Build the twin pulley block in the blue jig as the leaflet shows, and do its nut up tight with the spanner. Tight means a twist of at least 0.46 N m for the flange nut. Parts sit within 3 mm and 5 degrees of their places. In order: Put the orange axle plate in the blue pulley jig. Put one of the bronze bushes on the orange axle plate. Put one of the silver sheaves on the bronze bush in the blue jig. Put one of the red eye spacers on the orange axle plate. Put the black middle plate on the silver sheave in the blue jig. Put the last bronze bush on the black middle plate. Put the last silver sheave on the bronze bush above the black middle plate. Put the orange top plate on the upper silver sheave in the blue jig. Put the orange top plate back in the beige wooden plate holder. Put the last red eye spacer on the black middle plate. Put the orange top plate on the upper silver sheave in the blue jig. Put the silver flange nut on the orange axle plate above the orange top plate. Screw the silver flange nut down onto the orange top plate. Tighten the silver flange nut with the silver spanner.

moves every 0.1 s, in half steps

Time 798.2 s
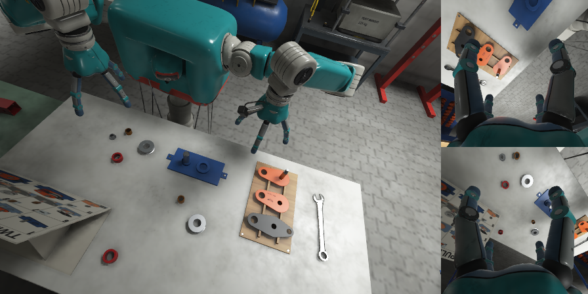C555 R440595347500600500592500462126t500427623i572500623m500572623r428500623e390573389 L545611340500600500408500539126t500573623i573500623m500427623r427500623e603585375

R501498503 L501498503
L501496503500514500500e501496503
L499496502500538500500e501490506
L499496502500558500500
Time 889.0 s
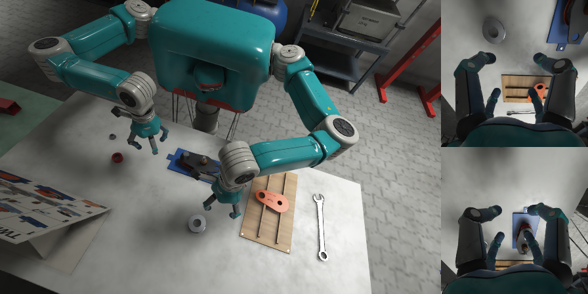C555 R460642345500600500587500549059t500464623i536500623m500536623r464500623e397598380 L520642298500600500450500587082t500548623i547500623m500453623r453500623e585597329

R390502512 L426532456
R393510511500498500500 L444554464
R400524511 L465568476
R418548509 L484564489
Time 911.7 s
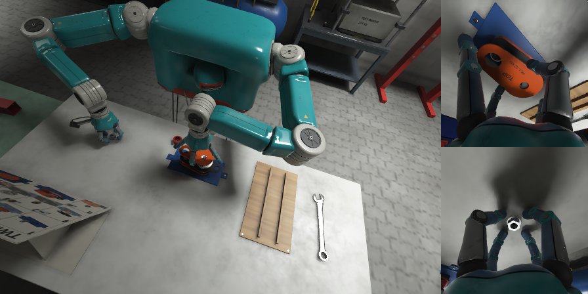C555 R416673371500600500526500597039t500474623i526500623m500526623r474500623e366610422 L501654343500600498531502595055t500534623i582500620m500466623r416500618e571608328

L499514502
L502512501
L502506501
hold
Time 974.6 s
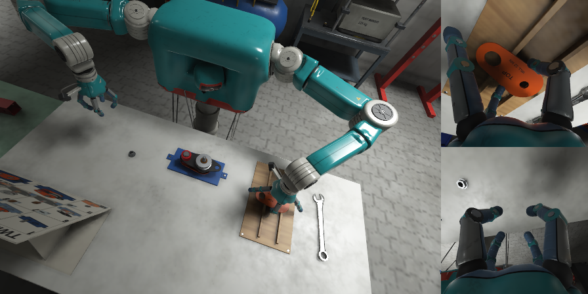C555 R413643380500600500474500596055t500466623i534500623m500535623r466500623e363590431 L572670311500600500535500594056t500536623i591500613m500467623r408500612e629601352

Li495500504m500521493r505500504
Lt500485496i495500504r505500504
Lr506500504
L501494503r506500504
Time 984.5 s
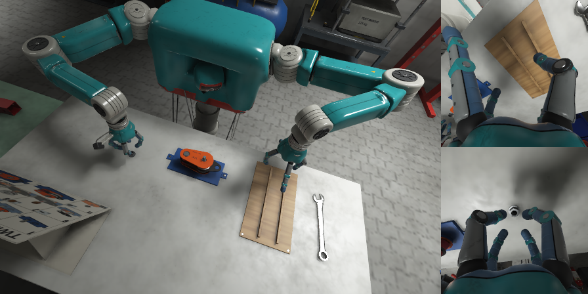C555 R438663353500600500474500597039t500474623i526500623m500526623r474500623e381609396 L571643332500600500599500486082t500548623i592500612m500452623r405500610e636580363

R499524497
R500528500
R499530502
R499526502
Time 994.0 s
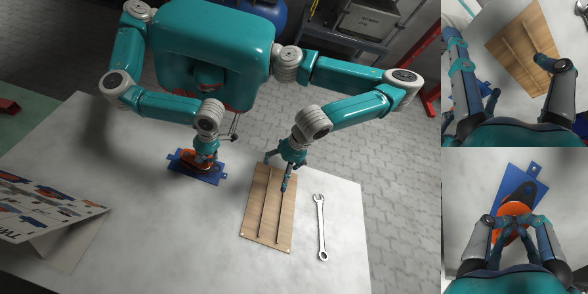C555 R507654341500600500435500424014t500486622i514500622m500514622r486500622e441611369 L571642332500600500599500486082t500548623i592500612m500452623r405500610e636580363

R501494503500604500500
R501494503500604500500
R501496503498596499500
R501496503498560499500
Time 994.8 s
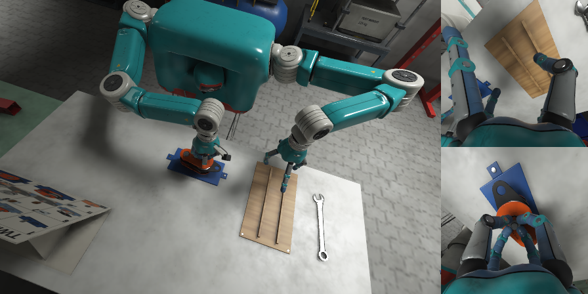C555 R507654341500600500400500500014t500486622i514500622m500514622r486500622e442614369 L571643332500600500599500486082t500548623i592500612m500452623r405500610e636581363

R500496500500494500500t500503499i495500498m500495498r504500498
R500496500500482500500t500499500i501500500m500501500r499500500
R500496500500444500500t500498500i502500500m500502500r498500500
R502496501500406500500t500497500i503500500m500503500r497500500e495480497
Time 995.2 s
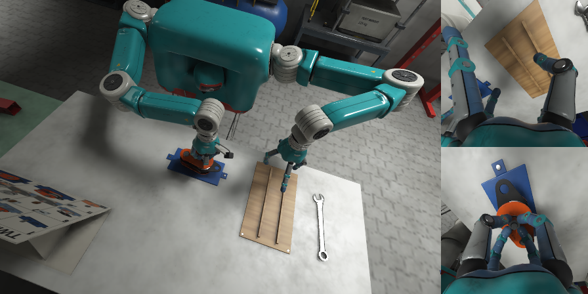C555 R507654341501600500402501479019t500484623i515500622m500516623r484500623e442613369 L571642332500600500599500486082t500548623i592500612m500452623r405500610e636581363

R502498501499390502500t500496500i504500500m500503500r496500500
R501498503499388502500t500495500i505500500m500504500r496500500
R499496502500388500500m500504500
R499496502501386498500i503500500
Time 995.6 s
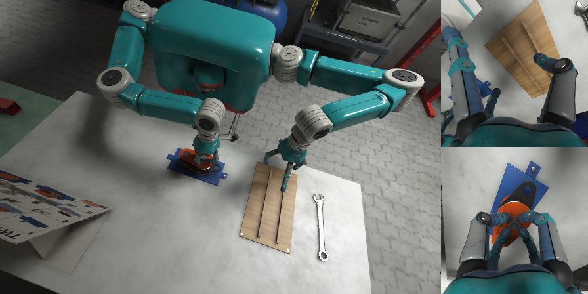C555 R508654341500600500451500413028t500479623i519500622m500520623r480500622e441609369 L571643332500600500599500486082t500548623i592500612m500452623r405500610e636581363

R501496503500386500500r498500500
R501496503500388500500i502500501r499500501
R500496500500386500500
R500496500500386500500e499482497
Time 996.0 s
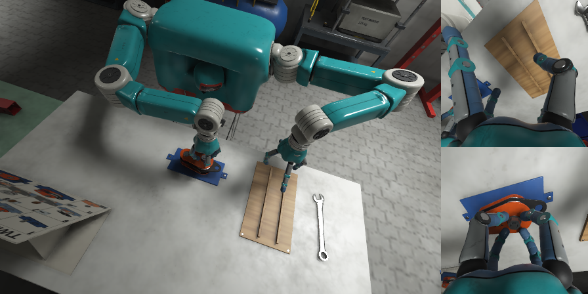C555 R508654341500600500534500406030t500479623i522500623m500522623r478500623e440607368 L571643332500600500599500486082t500548623i592500612m500452623r405500610e636581363

R500496500499388502500
R501496503499388502500
R501498503500386500500
R499498502500386500500
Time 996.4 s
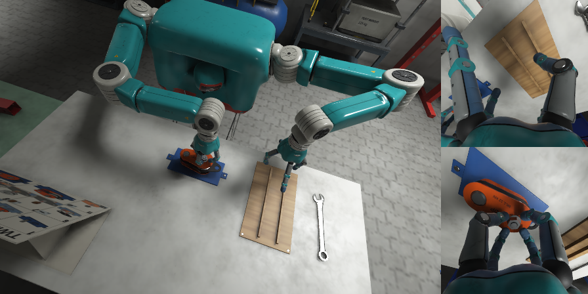C555 R508654342500600500593500464030t500479623i522500623m500522623r478500623e440605368 L571642332500600500599500486082t500548623i592500612m500452623r405500610e636581363

R500496500500386500500
R500496500500388500500
R500496500500388500500
R502496501499386502500e500488500
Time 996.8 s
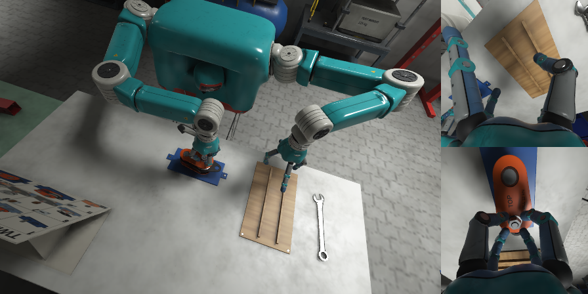C555 R508654342500600500588500547030t500479623i522500623m500522623r478500623e440604368 L571643332500600500599500486082t500548623i592500612m500452623r405500610e636581363

R502496501499386502500
R501496503500386500500
R501498503500386500500
R499496502500386500500
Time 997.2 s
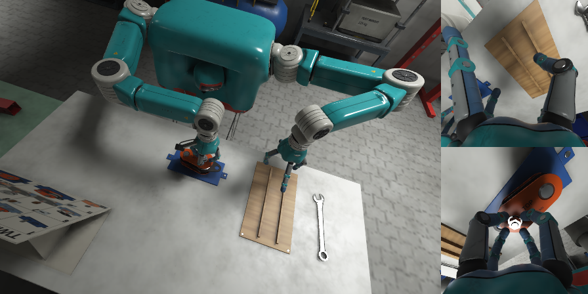C555 R507654342500600500522500598030t500479623i522500623m500522623r478500623e440602368 L571643332500600500599500486082t500548623i592500612m500452623r405500610e636580363

R501496503500386500500
R502496501500388500500
R500496500500388500500e501486498
R499496502500394500500
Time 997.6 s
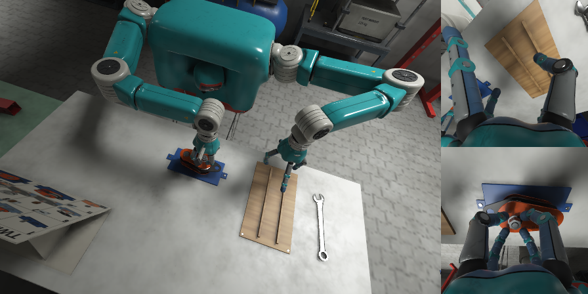C555 R507654342500600500441500580030t500479623i522500623m500522623r478500623e440601368 L571643332500600500599500486082t500548623i592500612m500452623r405500610e636581363

R499496502500434500500
R501496503500478500500
hold
hold
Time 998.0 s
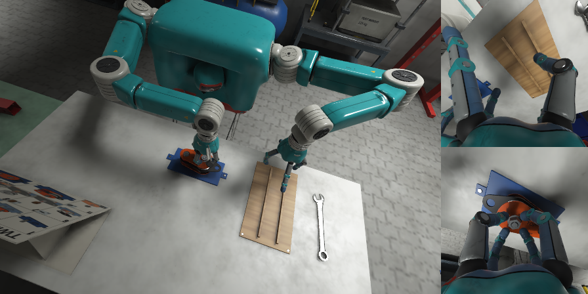C555 R507654342500600500420500560030t500479623i522500623m500522623r478500623e440600368 L571642332500600500599500486082t500548623i592500612m500452623r405500610e636581363

R500498500498506499500t500503500i496500500m500497500r505500500
R500498500498514499500t500504500i495500500m500496500r506500500
R499496502500528500500i495500500
R501496503500546500500t500504500i494500499m500496500r506500499
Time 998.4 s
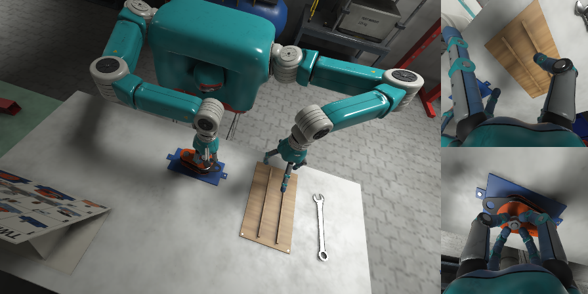C555 R507654342500600500427501568024t500482623i518500623m500519623r483500624e439600368 L571642332500600500599500486082t500548623i592500612m500452623r405500610e636581363

R501496503500574500500t500504500i495500499m500496500r506500499
R501496503500598500500t500504500i495500500m500496500r506500500
R502496501500608500500t500504500i501500500m500495500r501500499
R502498501500608500500t500499500m500495500r500500499
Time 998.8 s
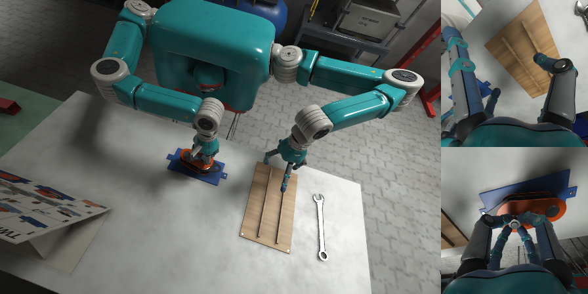C555 R507654342500600499486501599017t500485623i516500624m500515623r485500624e440602368 L571642332500600500599500486082t500548623i592500612m500452623r405500610e636581363

R499498502500610500500t500503498i494500497m500496498r507500497e500500500
R499498502500610500500t500508496i485500493m500490494r515500493
R500496500500610500500t500514493i479500490m500484490r522500489
R502496501500610500500t500510495i486500494m500487493r517500492
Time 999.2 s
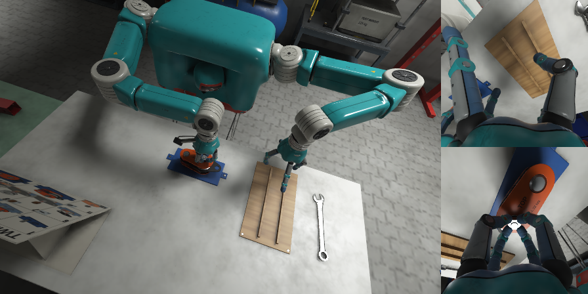C555 R507654342500600499563501577015t500486623i514500623m500514623r486500623e440602368 L571643332500600500599500486082t500548623i592500612m500452623r405500610e636580363

R501496503500610500500m500487493
R501496503500608500500t500510495i486500493m500486493
R501496503500608500500i485500492m500486492r517500491e503502499
R501496503501610498500r518500491
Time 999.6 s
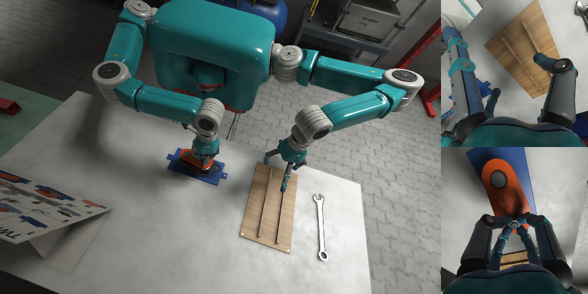C555 R508654342499600500600501506015t500486623i514500623m500514623r486500624e440604368 L571643332500600501599500486082t500548623i592500612m500452623r405500610e636581363

R502496501501610498500m500485491r518500490
R502496501500610500500t500511494i484500492
R501496503500610500500r519500490
R501496503500610500500
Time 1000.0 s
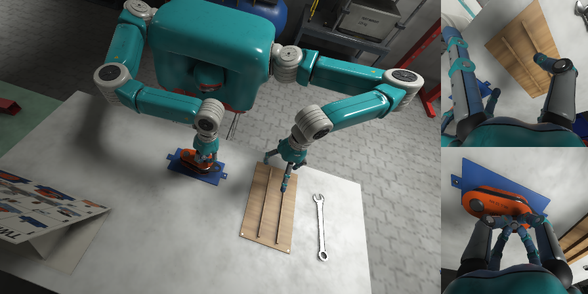C555 R508654342500600500578500437015t500486623i514500623m500514623r486500624e440606368 L571642332500600500599500486082t500548623i592500612m500452623r405500610e636581363

R501496503500608500500t500512494i483500491m500484491r519500489e499506502
R501496503498608499500m500483491r520500489
R502496501498610499500
R502496501500610500500
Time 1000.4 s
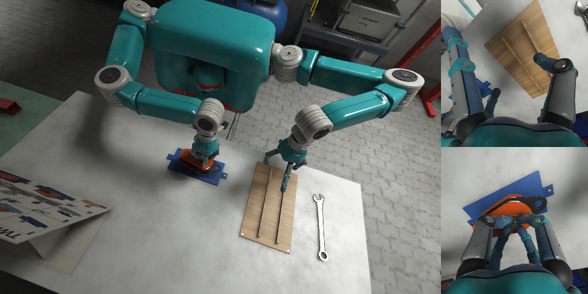C555 R508655341500600500496500400015t500486623i514500623m500514623r486500624e440608369 L571642332500600500599500486082t500548623i592500612m500452623r405500610e636580363

R502496501500610500500t500513493i482500490m500482489r521500488e502506501
R502496501500610500500
R502496501500610500500i481500490m500481489
R502496501500610500500
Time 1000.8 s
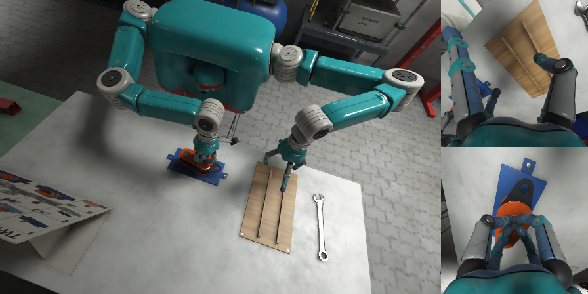C555 R507655341500600500424500435015t500486623i514500623m500514623r486500624e441610369 L571642332500600500599500486082t500548623i592500612m500452623r405500610e636580363

R502496501498610499500
R502496501498602499500
R502496501500562500500e502504501
R502496501500522500500
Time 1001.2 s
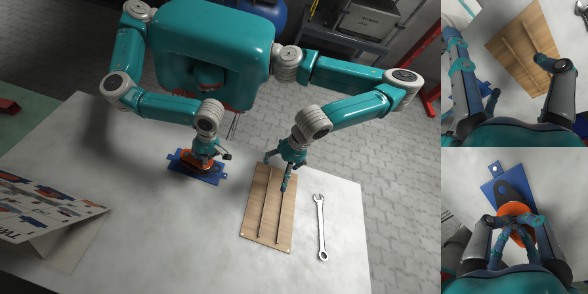C555 R507655341501600500400500498015t500486623i514500623m500514623r486500624e442613369 L571642332500600500599500486082t500548623i592500612m500452623r405500610e636580363

hold
hold
R502496501500494500500t500510494i486500492m499485492r517500491
R502496501500480500500t500503499i495500498m500495498r506500498
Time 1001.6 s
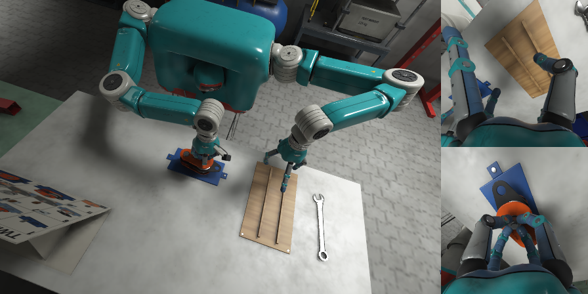C555 R507655341501600500400501498015t500486623i514500623m500514623r486500624e441613369 L571642332500600500599500486082t500548623i592500612m500452623r405500610e636580363

R501496503499444502500t500499500i501500500m500501500r499500500
R501496503499408502500t500498500i502500500m500502500r498500500
R502498501500390500500t500497500i503500500m500503500r497500500
R500498500500386500500t500496500i503500500m500504500r496500500
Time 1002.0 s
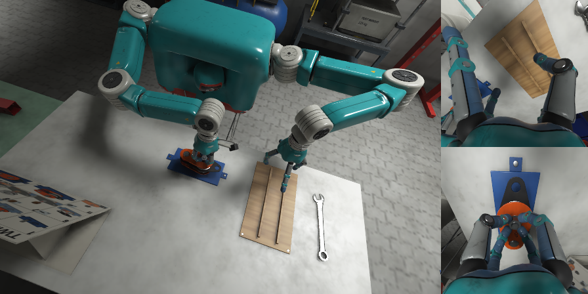C555 R507655341500600500419500442020t500484623i517500624m500517623r483500624e441611369 L571643332500600500599500486082t500548623i592500612m500452623r405500610e636580363

R497496501500386500500t500495500i505500500m500506500r493500499
R499496502500388500500t500496500m500504500r495500499e495480497
R499496502500388500500
R500496500500386500500r499500500
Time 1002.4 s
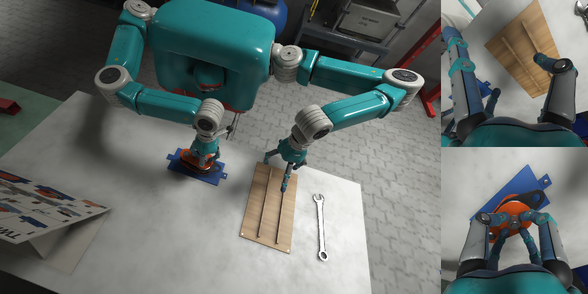C555 R508655341500600500480500402029t500479623i521500624m500521623r478500623e440607368 L571642332500600500599500486082t500548623i592500612m500452623r405500610e636580363

R502496501500386500500t500499500
R502496501499386502500
R499496502499388502500
R499496502500388500500
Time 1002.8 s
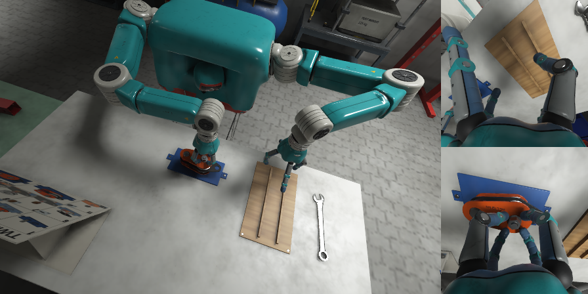C555 R508655342500600500562500421030t500478623i522500624m500522623r478500623e440606368 L571643332500600500599500486082t500548623i592500612m500452623r405500610e636580363

R499498502500386500500
R502498501500386500500
R502496501500386500500e501486498
R502496501500386500500
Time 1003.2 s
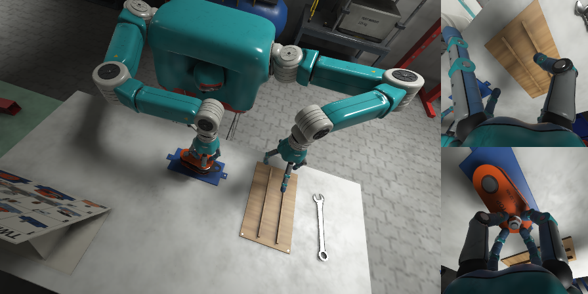C555 R508655342500600500600500506030t500478623i522500624m500522623r478500623e440604368 L571642332500600500599500486082t500548623i592500612m500452623r405500610e636580363

R500496500499386502500
R502496501499386502500
R502496501500388500500
R501498503500388500500
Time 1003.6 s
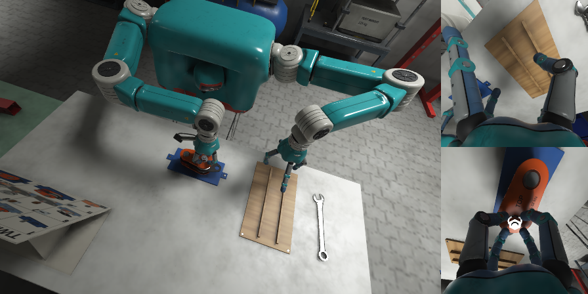C555 R508655342500600500561500580030t500478623i522500624m500522623r478500623e440603368 L571643332500600500599500486082t500548623i592500612m500452623r405500610e636580363

R499498502500386500500
R499496502500386500500
R501496503500386500500e498488499
R501496503500386500500
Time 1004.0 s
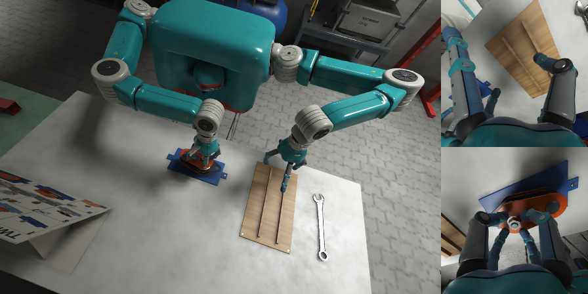C555 R507655342500600500479500598030t500478623i522500624m500522623r478500623e440601368 L571643332500600500599500486082t500548623i592500612m500452623r405500610e636580363

R501496503500388500500
R501496503500396500500
R502496501500434500500
R500496500498476499500
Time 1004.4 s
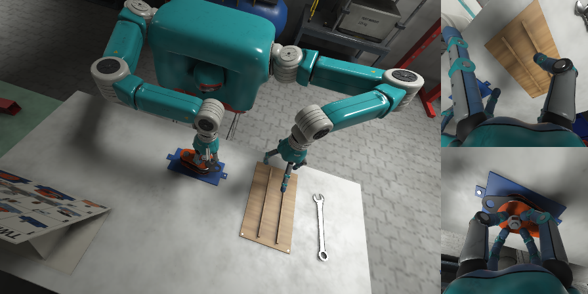C555 R507655342500600500422500563030t500478623i522500624m500522623r478500623e440601368 L571642332500600500599500486082t500548623i592500612m500452623r405500610e636581363

hold
hold
R501498503500506500500t500504500i495500500m500496500r505500500
R501498503500514500500t500505500i494500500m500495500r506500500
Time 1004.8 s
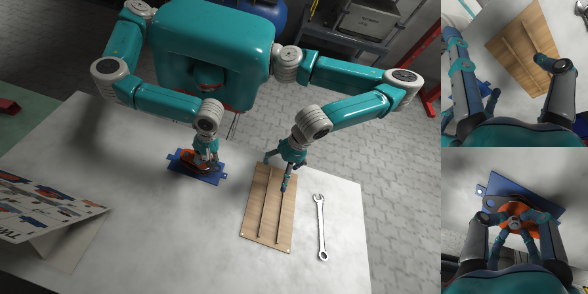C555 R507655342501600499420501560030t500478623i522500624m500522623r478500623e439601368 L571642332500600500599500486082t500548623i592500612m500452623r405500610e636581363

R499496502500530500500i494500500m500495500r506500500
R500496500500548500500t500505500i493500499m500494500r506500499
R502496501500574500500t500505500i493500499m500494499r506500499
R501496503500598500500t500501500m500494500r506500500e503498499
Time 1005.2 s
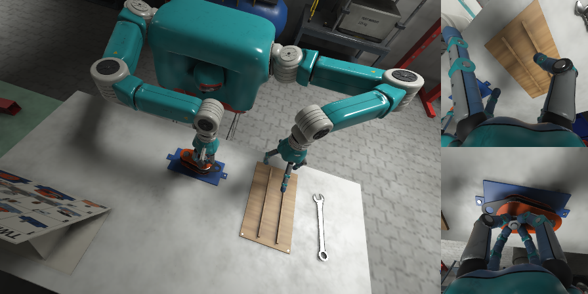C555 R507655342500600499448501585019t500484624i515500624m500516624r485500623e440602368 L571643332500600500599500486082t500548623i592500612m500452623r405500610e636581363

R499496502500608500500t500503499i495500498m500495498r504500499
R500496500500608500500t500508496i487500493m500488494r511500494
R500498500500608500500t500513493i481500489m500483490r518500489
R500498500500610500500t500510495i485500491m500486492r515500491 L500496500
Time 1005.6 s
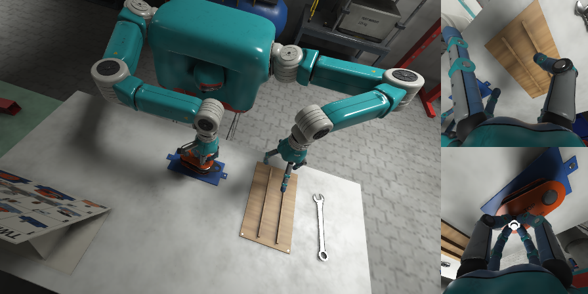C555 R507655342500600499526501596015t500485623i514500624m500514623r486500623e440602368 L571643332500600500599500486082t500548623i592500612m500452623r405500610e636580363

R500496500500610500500t500509495i484500491m500486492r515500491e500500500
R500496500500610500500i486500492m500487493r514500492
R500496500500610500500
R500496500500610500500t500510495i484500491m500485492r516500491
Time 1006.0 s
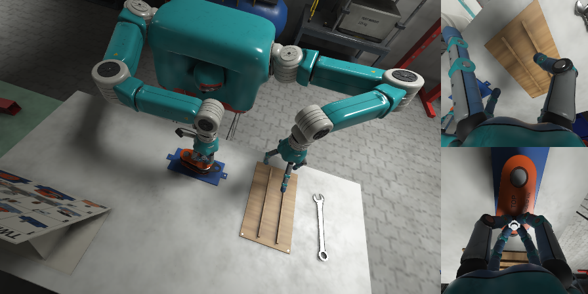C555 R508655342500600500589500545015t500486623i514500623m500514623r486500623e440603368 L571642332500600500599500486082t500548623i592500612m500452623r405500610e636580363

R500496500500610500500t500508496i485500492m500487493r514500493
R500494500500610500500t500509495i484500491m500486492r515500492e503502499
R502496501500610500500t500510495i482500490m500484491r517500491
R501496503500610500500
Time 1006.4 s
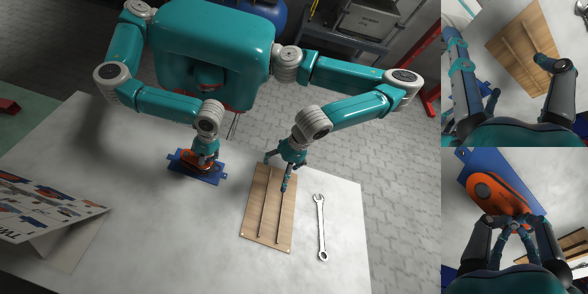C555 R508655342499600500593501464015t500485623i514500623m500514623r486500623e440605368 L571642332500600500599500486082t500548623i592500612m500452623r405500610e636581363

R499494502500610500500
R499494502500610500500
R501494503498608499500e500504500
R501494503498608499500
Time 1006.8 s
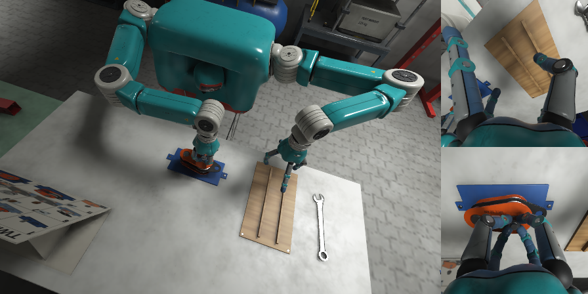C555 R508655341500600500537500407015t500485623i514500623m500514623r486500623e440607368 L571642332500600500599500486082t500548623i592500612m500452623r405500610e636581363

R501494503500610500500t500508496i485500492m500488493r514500492
R501494503500610500500
R502494501500610500500
R502494501500610500500e502504501
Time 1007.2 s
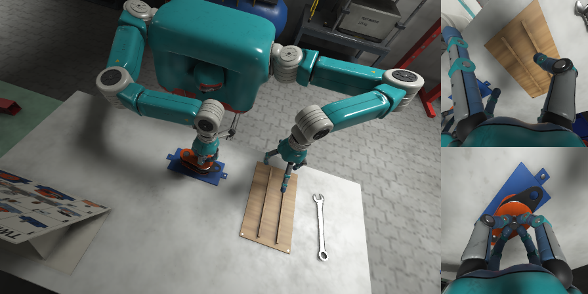C555 R507655341500600500456500410015t500485623i514500623m500514623r486500623e441609369 L571642332500600500599500486082t500548623i592500612m500452623r405500610e636581363

R501494503498610499500
R501494503498610499500
R502494504500610500500
R503494502500602500500
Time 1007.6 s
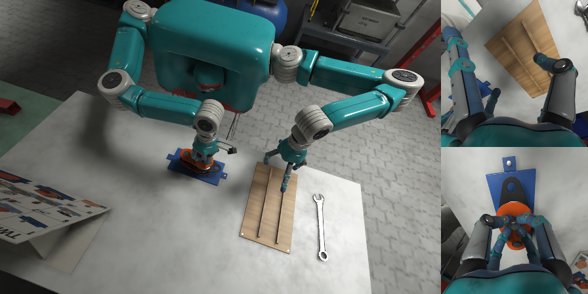C555 R507655341500600500404500472015t500485623i514500623m500514623r486500623e441612369 L571642332500600500599500486082t500548623i592500612m500452623r405500610e636581363

R502494501500562500500t500509495i484499491m500486493r515499492
R501494503500522500500t500510495i482499490m500484492r517499491
Rt500509495i484499491m500486493r515499491
Rt500508496i485499492m500487494r514499493
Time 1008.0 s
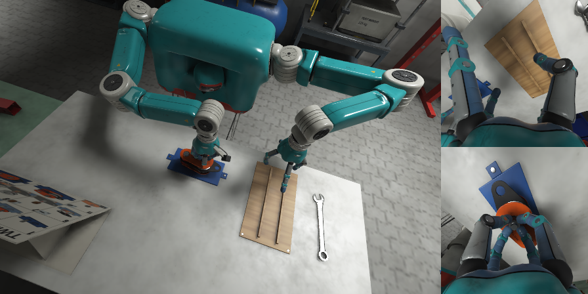C555 R507655341500600500400500500015t500485623i514500623m500514623r486500623e442613369 L571642332500600500599500486082t500548623i592500612m500452623r405500610e636581363

Ri485499492
Ri485499492r514499493
hold
R503492502
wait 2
Rt500509496i483499491m500485492r517499491
Rt500511494i481499489m500483490r518499489
R501492503498498499500t500505497i490500495m500491496r510500495
R501492503498492499500t500499500i500500501m500500501r500500501
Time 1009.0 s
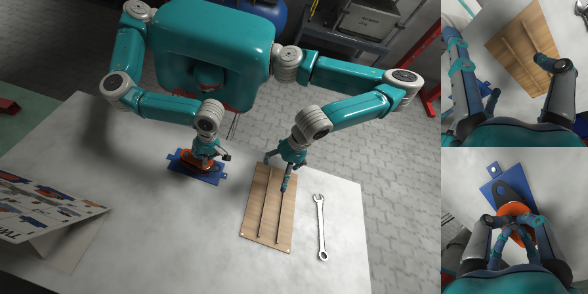C555 R507655341500600499400500498016t500485623i514500623m500514623r485500623e441613369 L571642332500600500599500486082t500548623i592500612m500452623r405500610e636581363

R502492501500464500500t500498500i502500500m500502500r498500500
R502494501500424500500t500497500i503500500m500503500r497500500
R501496503500398500500t500497500i504500499m500503499r496500499
R499498502500388500500t500495500i506500500m500505499r495500500e495480497
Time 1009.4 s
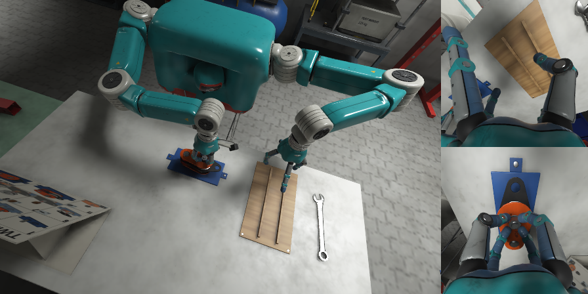C555 R508655341501600500418501442023t500482623i517500623m500518624r482500623e441611369 L571642332500600500599500486082t500548623i592500612m500452623r405500610e636581363

R499498502499386502500i505500500
R499496502499386502500m500503500r497500500
R500496500500386500500
R500496500500388500500
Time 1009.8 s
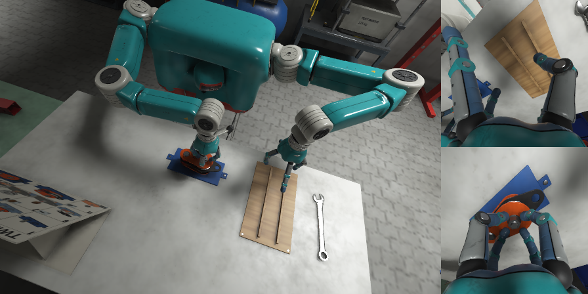C555 R508655341501600500491500400030t500478623i521500623m500522623r479500623e440608369 L571643332500600501599500486082t500548623i592500612m500452623r405500610e636580363

R499498502502388501500
R499498502500386500500
R500496500500386500500
R502496501499386502500
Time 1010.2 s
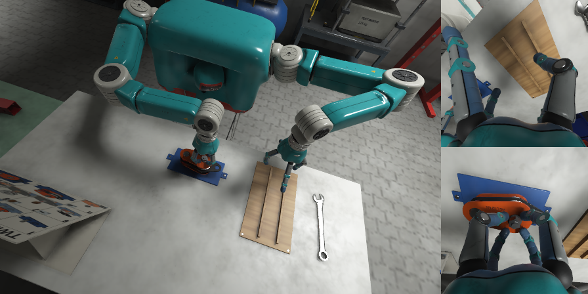C555 R508655342500600500570500428030t500478623i522500624m500522623r478500623e440606368 L571642332500600500599500486082t500548623i592500612m500452623r405500610e636580363

R501496503500388500500e499484497
R501496503500386500500
R500496500500386500500
R502496501500388500500
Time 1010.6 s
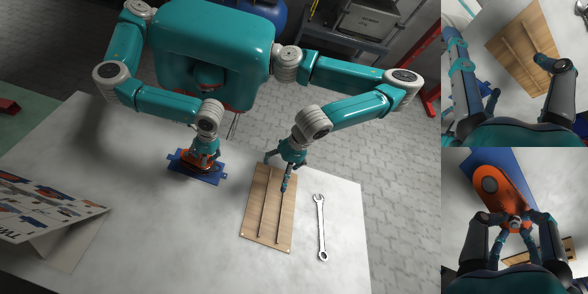C555 R508655342500600500600500506030t500478623i522500624m500522623r478500623e440604368 L571642332500600500599500486082t500548623i592500612m500452623r405500610e636580363

R502496501500388500500
R502496501499386502500
R500496500499386502500
R501496503500386500500
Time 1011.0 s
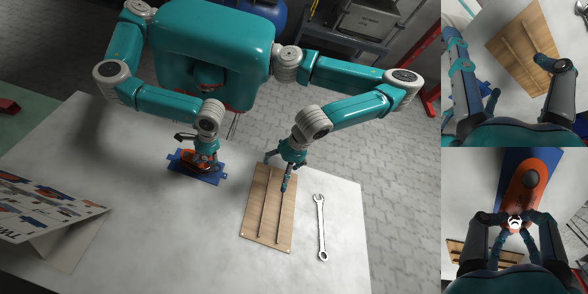C555 R508655342499600500561501579030t500478623i522500624m500522623r478500623e440603368 L571642332500600500599500486082t500548623i592500612m500452623r405500610e636580363

R499496502500386500500e498490499
R499498502500386500500
R501498503500388500500
R501496503500388500500
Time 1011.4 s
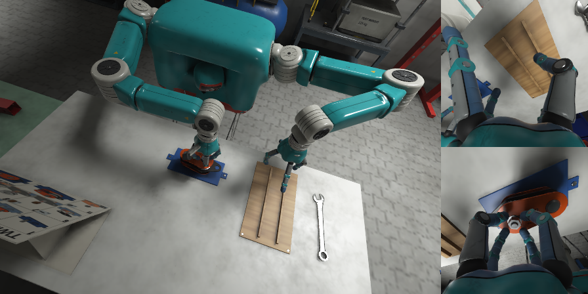C555 R507655342500600500480500598030t500478623i522500624m500522623r478500623e440602368 L571642332500600500599500486082t500548623i592500612m500452623r405500610e636580363

R499496502500386500500
R500496500500386500500
R502496501500414500500e500490500
R502496501500458500500
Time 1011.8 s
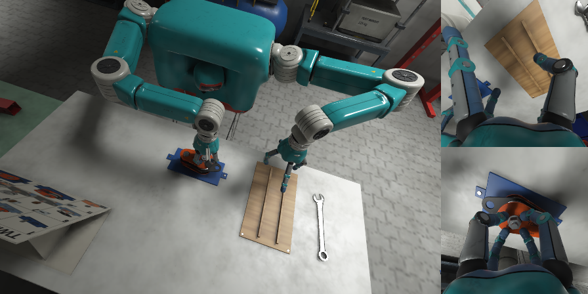C555 R507655342500600500421500561030t500478623i522500624m500522623r478500623e440600368 L571642332500600500599500486082t500548623i592500612m500452623r405500610e636580363

hold
hold
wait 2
R499498502
hold
